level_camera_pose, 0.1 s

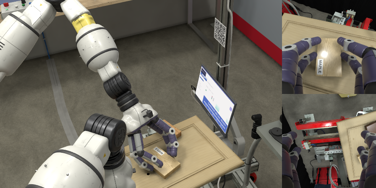R -142 986 667, 0 100 0, -23 0 97, 202, tips 29 -117 235, 29 116 235, -29 116 235, -29 -116 235. L -2 1110 980, 48 71 -52, -75 1 -67, 50, tips 29 38 234, 29 -37 235, -29 -54 238, -29 54 237. Camera 1180, -5 62 78, 100 8 0
R464747417500600500477500597202t500500500i500500500m500500500r500500500 L499778495548571448425501433050t500500500i500500500m500500500r500500500

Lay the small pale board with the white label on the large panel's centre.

L499778495548570447425501433062t500509500i500490500m500554480r500446480
